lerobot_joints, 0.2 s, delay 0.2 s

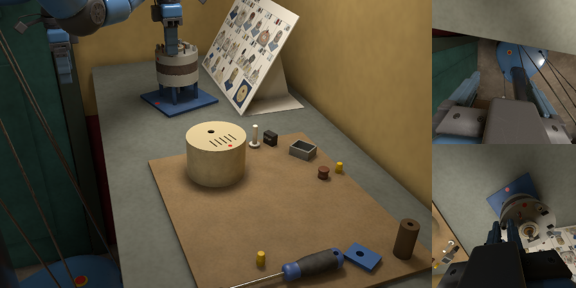R joints -47 30 76 0 -107 -133, 442 167 1027, -1 0 -100, 0 100 0, 16. L joints -3 -47 140 0 -94 3, 161 211 977, 0 0 -100, 0 -100 0, 94. Torso joints 830. Base. Camera 246 -959 1406, 23 83 -51, 96 -28 -1
{"right_j1.pos": -46.5, "right_j2.pos": 29.8, "right_j3.pos": 76.3, "right_j4.pos": 0.2, "right_j5.pos": -106.6, "right_j6.pos": -133.1, "right_grip.pos": 17, "left_j1.pos": -3.1, "left_j2.pos": -46.6, "left_j3.pos": 140.1, "left_j4.pos": 0.0, "left_j5.pos": -93.5, "left_j6.pos": 3.1, "left_grip.pos": 100, "t1.pos": 829.5, "forward.pos": 0.0, "left.pos": 0.0, "turn_left.pos": 0.0}

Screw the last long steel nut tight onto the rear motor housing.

{"right_j1.pos": -46.5, "right_j2.pos": 29.8, "right_j3.pos": 76.4, "right_j4.pos": 0.2, "right_j5.pos": -106.4, "right_j6.pos": -134.2, "right_grip.pos": 0, "left_j1.pos": -3.0, "left_j2.pos": -46.6, "left_j3.pos": 140.1, "left_j4.pos": 0.0, "left_j5.pos": -93.5, "left_j6.pos": 3.0, "left_grip.pos": 100, "t1.pos": 829.5, "forward.pos": 0.0, "left.pos": 0.1, "turn_left.pos": 0.0}
